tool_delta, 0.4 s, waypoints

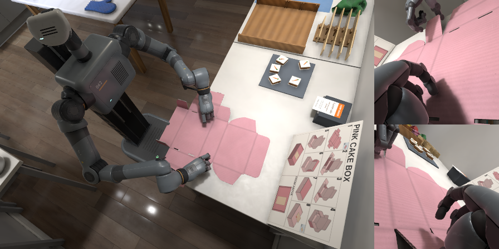R -81 937 244, 30 94 18, 81 -35 47, 30, tips 18 14 108, 27 78 108, 6 44 75, -13 40 67. L -61 962 515, 3 99 -12, -16 12 98, 29, tips 17 -15 108, 27 -77 109, 6 -44 75, -13 -40 67. Base. Camera 1768, -15 89 44, 99 17 0

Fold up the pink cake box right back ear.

R521539489500500500499t499501499i500500500m500500500r500500501 L500501508501501500501t501501501i500500500m500500500r500500500
